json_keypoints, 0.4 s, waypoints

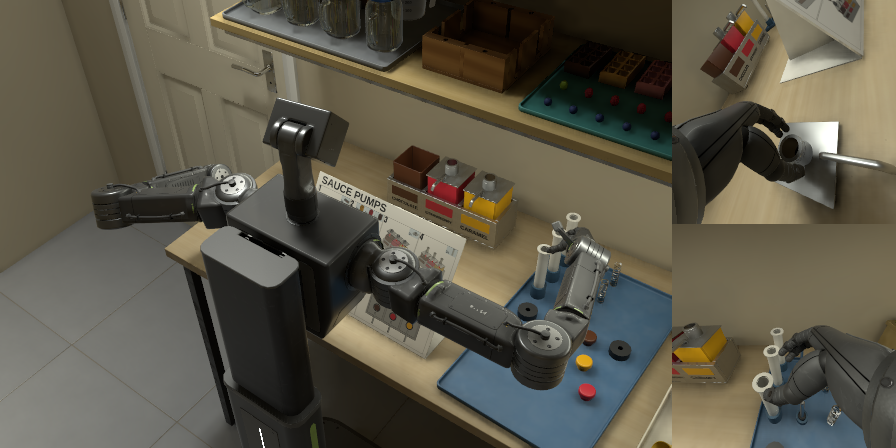R 483 -373 200, 18 68 -71, 97 -25 0, 48, tips 13 9 105, 20 70 106, 5 69 105, -9 34 55, -18 33 50. L 259 365 42, 0 0 -100, -67 74 0, 49, tips 13 -8 105, 20 -69 106, 6 -70 106, -8 -34 55, -18 -33 50. Base. Camera -767 -805 1391, 56 50 -66, 62 -78 -6
{"right": {"points": [461.1, -454.9, 284.3, 449.5, -364.2, 199.5, 515.6, -381.3, 199.5], "thumb": [12.6, 8.7, 104.8], "index": [20.0, 69.8, 105.5], "middle": [5.2, 69.4, 105.2], "ring": [-8.6, 34.2, 55.0], "little": [-17.6, 33.0, 49.7]}, "left": {"points": [258.7, 365.2, 162.3, 235.5, 390.6, 42.4, 281.6, 339.9, 42.3], "thumb": [12.5, -8.3, 104.6], "index": [19.9, -69.4, 105.6], "middle": [5.7, -69.7, 105.6], "ring": [-8.0, -33.7, 55.0], "little": [-18.0, -33.0, 50.0]}, "base": [0.0, 0.0, 0.000]}

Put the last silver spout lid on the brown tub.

{"right": {"points": [462.3, -453.9, 285.4, 449.3, -364.3, 199.4, 516.1, -381.1, 199.4], "thumb": [12.7, 9.7, 104.7], "index": [20.0, 70.0, 105.5], "middle": [5.2, 69.4, 105.1], "ring": [-8.6, 34.3, 54.3], "little": [-18.2, 32.7, 50.0]}, "left": {"points": [257.7, 364.5, 155.7, 234.9, 390.4, 35.7, 280.6, 338.7, 35.7], "thumb": [12.6, -8.4, 104.5], "index": [19.9, -69.5, 105.6], "middle": [5.7, -69.7, 105.5], "ring": [-8.1, -33.6, 54.1], "little": [-17.8, -33.0, 49.5]}, "base": [-0.1, 0.0, 0.000]}
